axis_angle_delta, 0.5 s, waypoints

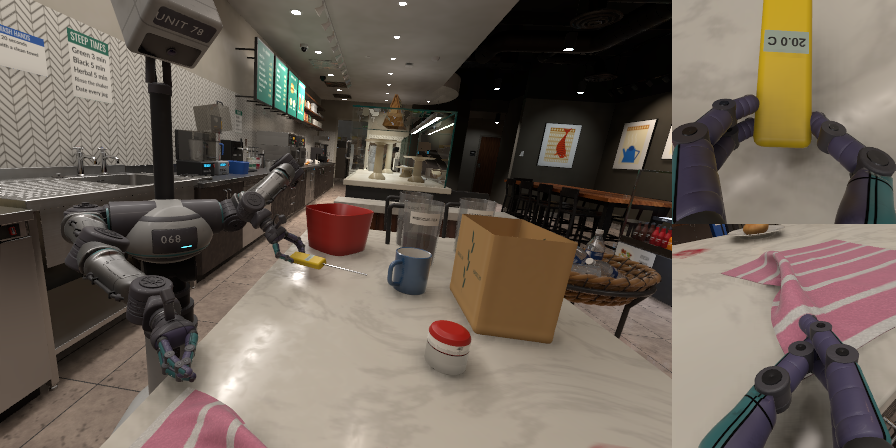R 641 -79 898, 98 16 -14, 16 -99 -1, 0, tips 0 17 92, 8 14 103, -8 7 98. L 371 225 917, 64 44 -63, 26 -90 -36, 26, tips 0 18 95, 8 -19 96, -8 -19 96. Camera 1007 -164 1176, -76 61 -22, 61 79 8

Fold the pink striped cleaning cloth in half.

right position: 0.0 0.0 0.0; thumb: 0.0 0.3 -0.2; index: 0.0 -0.3 0.0; middle: 0.0 0.2 0.0
left position: -2.6 4.1 -0.9; rotation: -0.53 -0.10 0.84 21.6; gripper: 1.1; thumb: 0.0 -2.8 -1.4; index: 0.0 2.7 -1.3; middle: 0.0 2.4 -1.0
